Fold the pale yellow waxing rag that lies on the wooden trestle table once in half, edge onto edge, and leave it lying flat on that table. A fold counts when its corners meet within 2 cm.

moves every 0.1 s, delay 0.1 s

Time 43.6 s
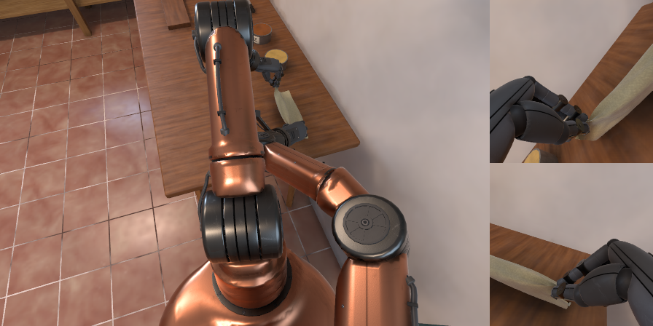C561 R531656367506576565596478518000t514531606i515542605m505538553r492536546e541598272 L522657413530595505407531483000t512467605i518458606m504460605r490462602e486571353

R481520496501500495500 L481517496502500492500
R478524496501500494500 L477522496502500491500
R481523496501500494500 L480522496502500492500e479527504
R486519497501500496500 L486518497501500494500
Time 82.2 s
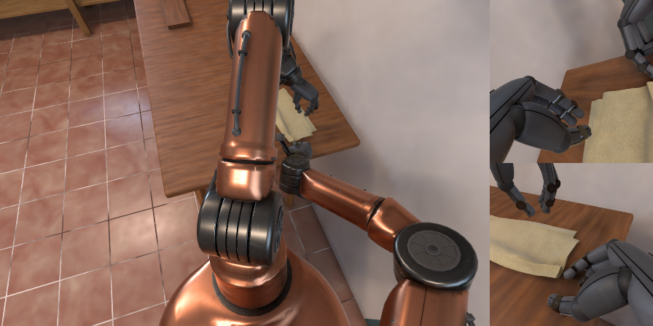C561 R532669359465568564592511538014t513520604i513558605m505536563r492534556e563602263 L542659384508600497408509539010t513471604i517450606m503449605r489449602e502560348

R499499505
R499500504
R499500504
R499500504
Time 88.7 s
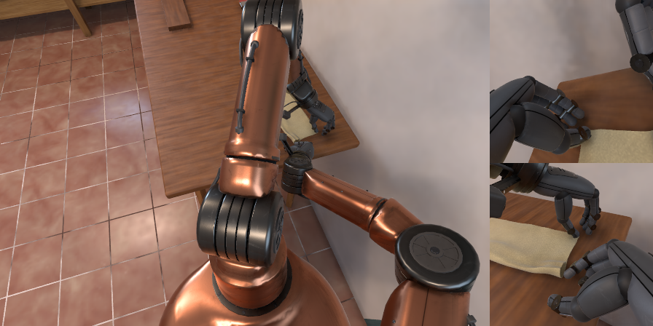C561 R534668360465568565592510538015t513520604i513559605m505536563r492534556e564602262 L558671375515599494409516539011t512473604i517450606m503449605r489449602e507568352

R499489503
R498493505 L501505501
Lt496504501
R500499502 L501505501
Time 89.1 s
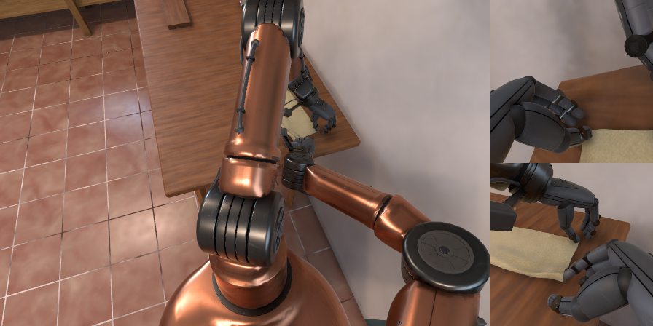C561 R533664360465568565592510538014t513520604i513558605m505536563r492534556e564599263 L558670375515599494409516539011t512473605i517450606m503449605r489449602e508568351

R500500501
hold
Lt496503500
hold
L501505501
R501501501
hold
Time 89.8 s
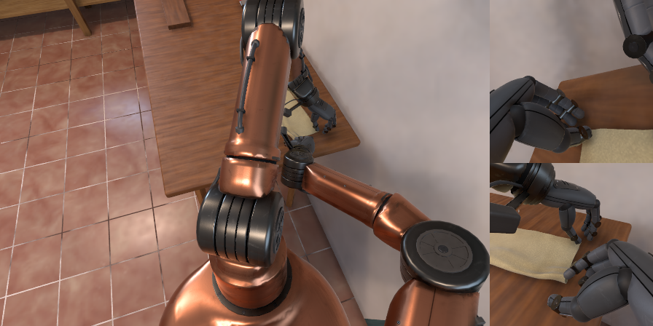C561 R533663360465568565592510538014t513520604i513558605m505536563r492534556e564599263 L558670375515599494409516539011t513473605i517450606m503449605r489449602e508568351

hold
hold
R500503506
R500506510
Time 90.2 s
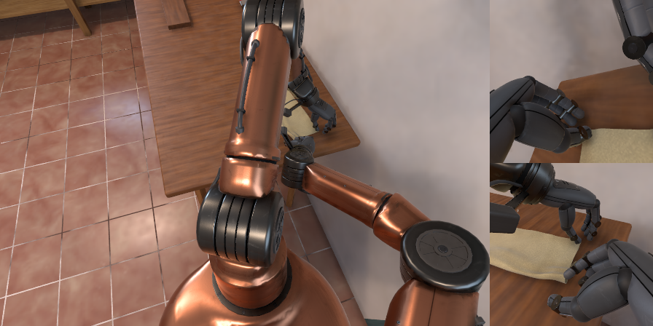C561 R533664361465568565592510538014t513520604i513558605m505536563r492534556e564599263 L558670375515599494409516539011t512473605i517450606m503449605r489449602e508568351

R500509509 Lt497502500
R501510506
R501510504
R501508502
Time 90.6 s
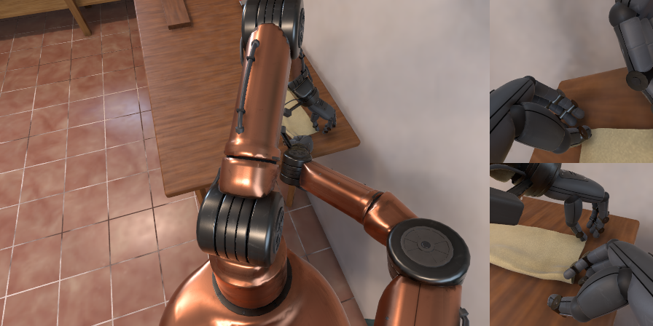C561 R533667364465568565592510538014t513520604i513558605m505536563r492534556e561602264 L558670375515599494409516539010t513472604i517450606m503449605r489449602e508568351

R500507500
R500506500
R501504501
hold
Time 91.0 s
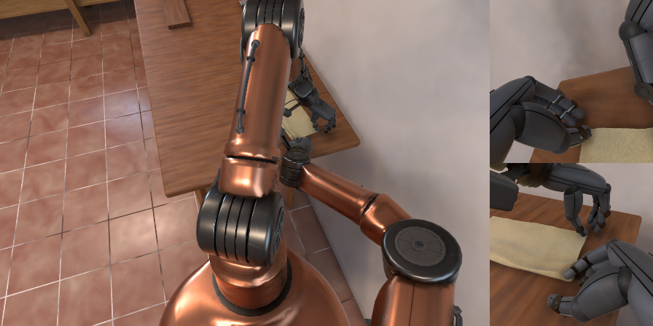C561 R533670364465568565592510538014t513520604i513557605m505536563r492534556e560604265 L558670375515599494409516539010t512472604i517450606m503449605r489449602e508568351

R500498500 Lt497502501
R499494501
R498490504
R496490507
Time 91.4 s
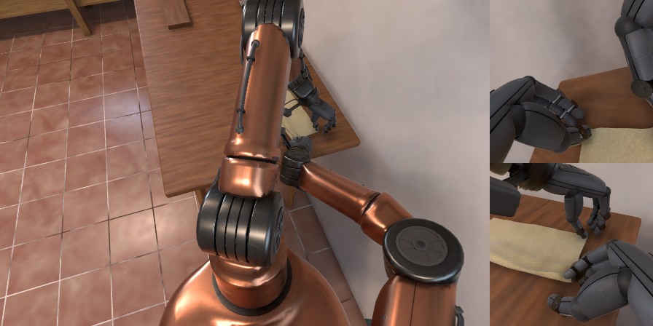C561 R533668365465568565592510538014t513520604i513558605m505536563r492534556e560603265 L558670375515599494409516539010t512472604i517450606m503449605r489449602e508568351

R495494510
R494499511
R495505508
R497509505
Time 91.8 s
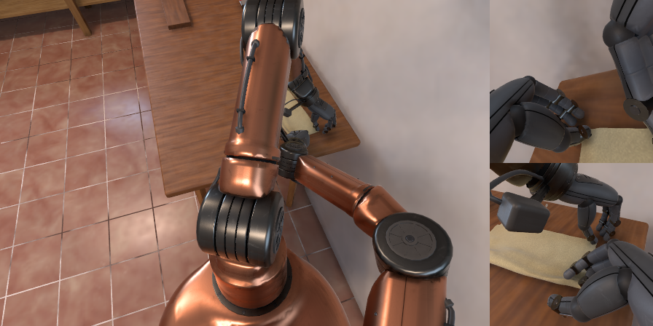C561 R531666368465568565592510539014t513520604i513558605m505536563r492534556e556602267 L558670375515599494409516539010t512472605i517450606m503449605r489449602e508568351

R499509502 Lt497503501
R500509501
R501506501
hold
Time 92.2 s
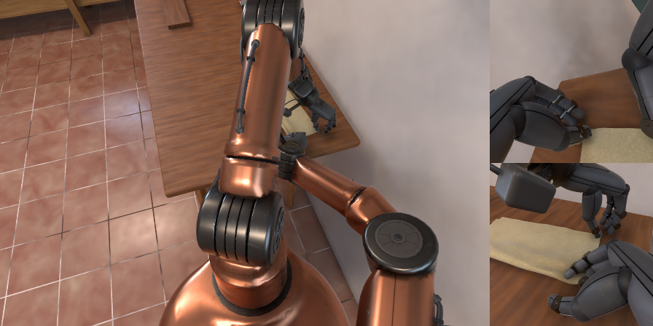C561 R530670369465568565592510538014t513520604i513557605m505536563r492534556e554605268 L558670375515599494409516539010t512472605i517450606m503449605r489449602e508568351

R500498500 Lt497503500
R501493499
R503488495
R505487490
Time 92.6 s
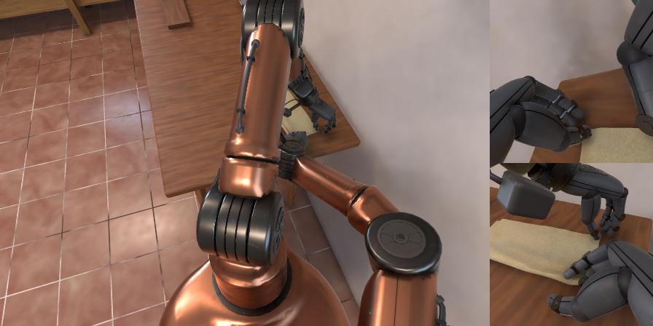C561 R530668369465568565592510538014t513520604i513558605m505536563r492534556e555604267 L558670375515599494409516539010t512472604i517450606m503449605r489449602e508568351

R507490484e519492490
R509495479
R510499477 Lt498503500
R508502478
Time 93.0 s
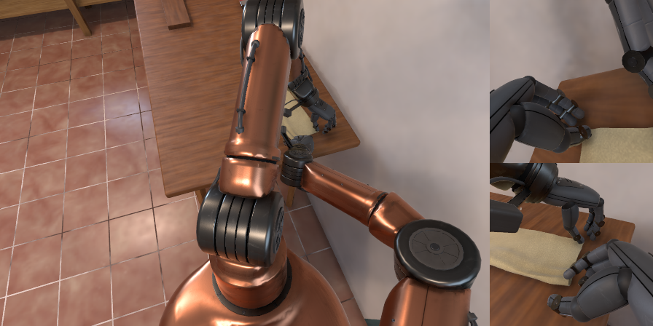C561 R533665361465568565592510538014t513520604i513558605m505536563r492534556e562600263 L558671375515599494409516539010t512472604i517450606m503449605r489449602e508568352

R505501486
hold
Lt498503501
hold
hold
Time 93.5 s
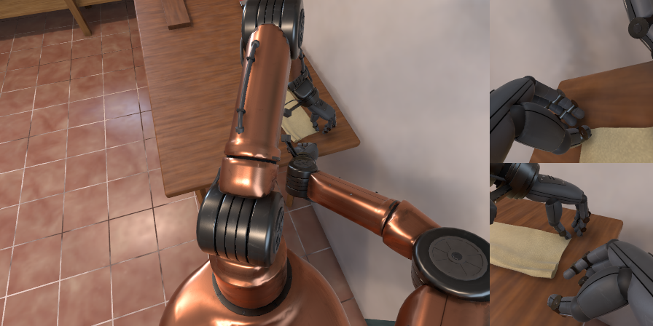C561 R535665356465568565592510538014t513520604i513558605m505536563r492534556e567599260 L558671375515599494409516539010t513472604i517450606m503449605r489449602e508568351

L501502500
L501501500
L500499500
R500500500 L500496500t498502501
L500493500
L500490500t501499500
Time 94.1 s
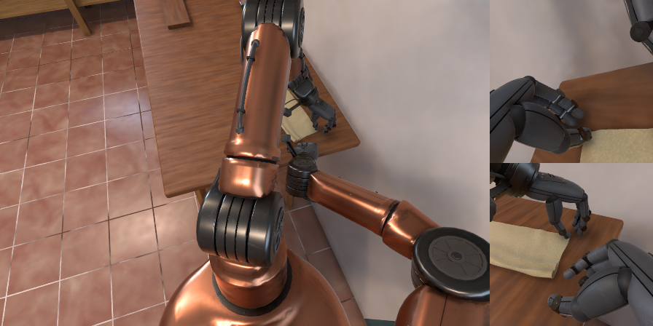C561 R535665356465568565592510538014t513520604i513558605m505536563r492534556e567599260 L558670375515599493409516539013t511474605i517450606m503449605r489449602e507568351

L499488500t502497499
L498488501
L495489503
L491490506501500501500
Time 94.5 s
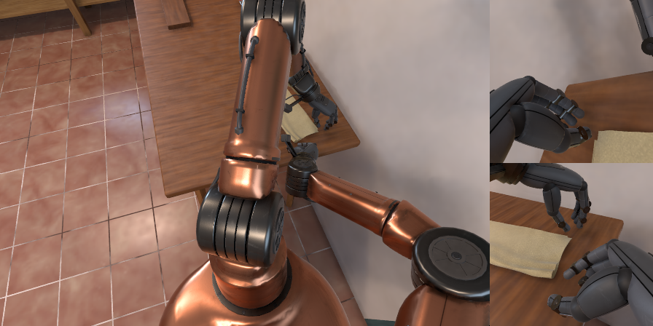C561 R535665356465568565592510538014t513520604i513558605m505536563r492534556e567599260 L558665375515599493409516539011t512472604i517450606m503449605r489449602e507564350

L486489509501500503500
L483487511501500503500
L482487511502500503500
L484488511502500503500
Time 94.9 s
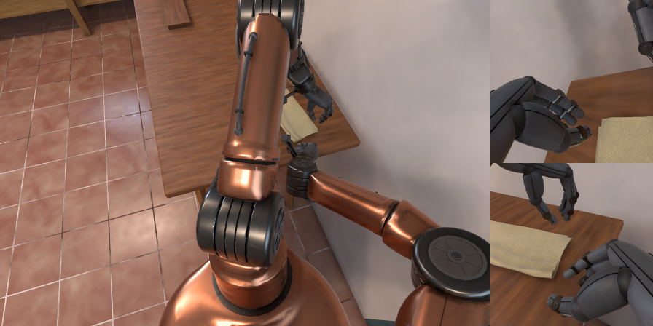C561 R535665356465568565592510538014t513520604i513558605m505536563r492534556e567599260 L552660379512599495409513539010t513472604i517450606m503449605r489449602e505561348

L488490508501500503500
L492494505
hold
L498499501
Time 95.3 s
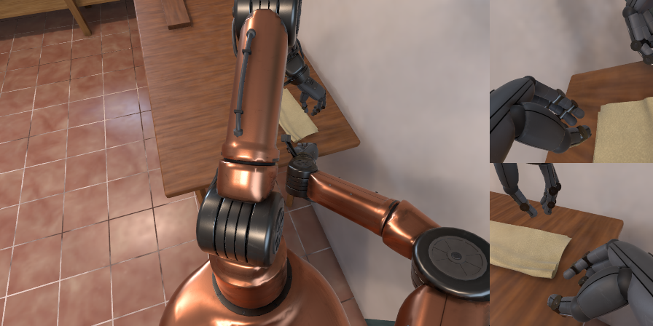C561 R535665356465568565592510538014t513520604i513558605m505536563r492534556e567599260 L547656383508600497408509539010t513472604i517450606m503449605r489449602e504559347

hold
hold
R499497498500500499500t500493500i500507500 L493497503500497501500t500507500i500493499m500494500r500494500
R499494497499501498500t500481500i500519500 L485495507500494501500t500518500i500482499m500486500r500482500
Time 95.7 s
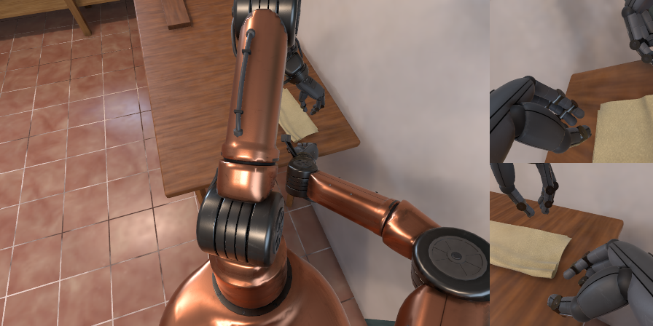C561 R535665356465568565592510538014t513520604i513558605m505536563r492534556e567599260 L546656383508600497408509539010t513472604i517450606m503449605r489449602e504559347

R498490495499502498500t500472499i500528499 L476492512500491501500t500529500i500472500m500473500r500474500
R498488494499502498500t500475499i500524499 L469491516500489501500t500531500i500468500m500467501r500474501
R498487493498501497500i500514498 L466490517500487501500m500475500r500478500e482493498
R497486493498502497500i500505499 L465490517500487501500t500514498m500486499r500486499
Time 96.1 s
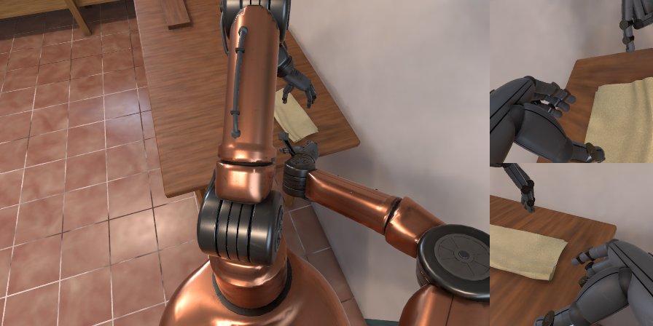C561 R535661353469570564593508536056t513493604i513586605m505536563r492534556e567595260 L535653389507600498403507525071t512502605i517417606m503419606r489421604e500556346

R497486493498502497500e499491500 L465489517501487501500i500497499r500492498
R498486493498502497500 L466489518501487502500r500496499
R498487492498502497500 L465489518500487502500
R497486493498502497500 L466489518500487501500
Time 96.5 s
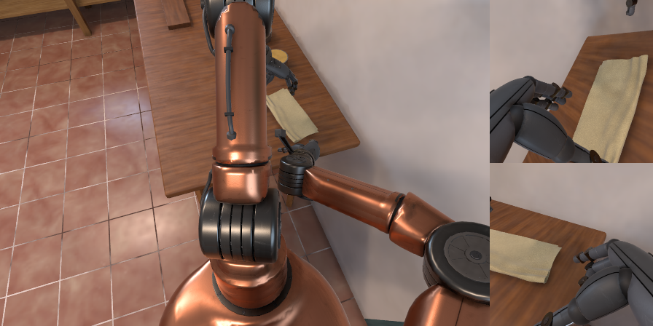C561 R534655350474573563594505533061t513489603i513589604m505536563r492534556e566591260 L520649397505600499400505505081t512510603i517412605m503411605r489410602e493554345

R497486493498502497500 L465490517500487501500
R498487493498502497500 L466490517500487502500
R498488493498501497500 L468490516500488502500
R498489494498501497500 L471491514500489501500
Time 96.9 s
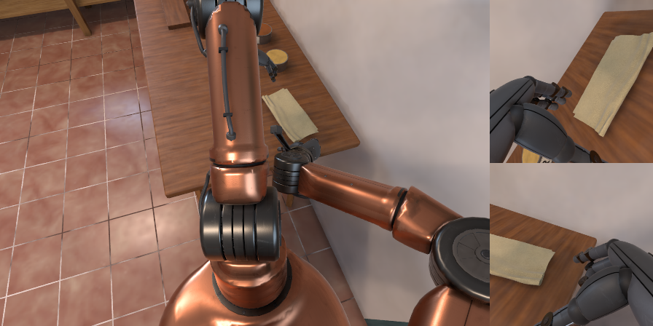C561 R533650347479576561595501530061t513489603i513589604m505536563r492534556e565585260 L505644405503600500401502485081t512511603i517411604m503411605r489410602e489554344

R499491496499501498500 L479493511501492501500
R499494497500501499500 L486496507501494501500
R500497499500501499500 L493498503
R500499500
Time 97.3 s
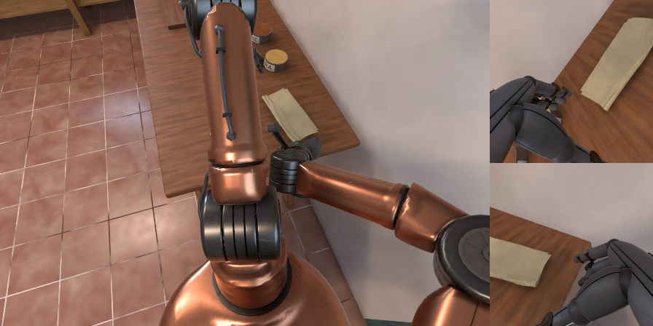C561 R532647345482577561596499529061t513489603i513589604m505536563r492534556e564582259 L496642409501600501403501474081t512511603i517411604m503411605r489410602e486554344

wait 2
L500499500
hold
R500499499
hold
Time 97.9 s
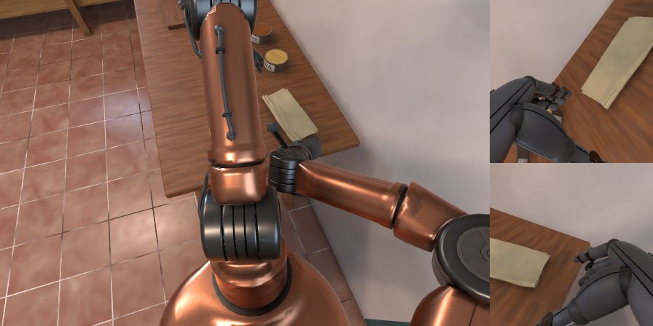C561 R532647345483578561596499529061t513489603i513589604m505536563r492534556e564581260 L496642410501600501403501474081t512511603i517411604m503411605r489410602e486554345

R500499499
hold
hold
hold
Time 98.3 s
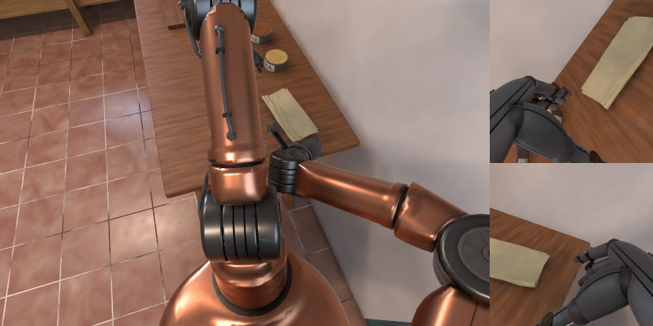C561 R532646345483578561596499529061t513489603i513589604m505536563r492534556e564581259 L496642410501600501403501474081t512511603i517411604m503411605r489410602e486554345

hold
hold
hold
hold
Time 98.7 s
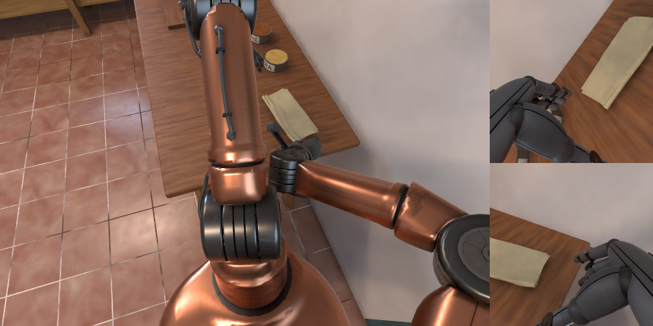C561 R532646345483578561596499529061t513489603i513589604m505536563r492534556e564581259 L496642410501600501403501474081t512511603i517411604m503411605r489410602e486554345

done
